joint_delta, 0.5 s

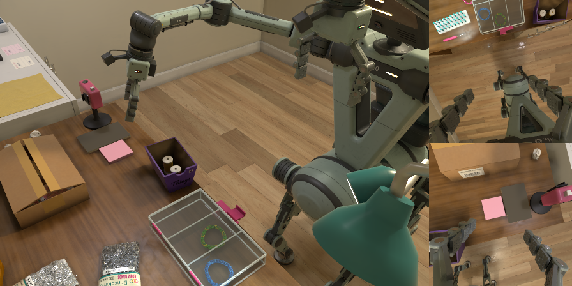R joints 107 51 -96 75 -95 87 -132, 686 -385 130, 28 -12 -95, -42 -91 0, 104. L joints 125 28 -82 85 -58 115 -113, 473 91 332, 0 0 -100, 0 -100 0, 116. Torso joints 229. Camera 1009 450 680, -47 -63 -62, -80 60 0

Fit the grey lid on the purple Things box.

R483540525472537466239500
